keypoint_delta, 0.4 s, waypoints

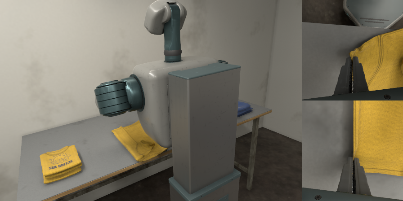R -118 627 1345, -1 100 -1, -88 -1 -48, 3. L 91 604 1115, -1 100 -1, -75 -1 -66, 3. Base. Camera 665, -3 34 94, 100 8 0

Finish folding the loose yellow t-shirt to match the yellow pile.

R465481482520497511528501515 L435452463525502519520498509 B500500500
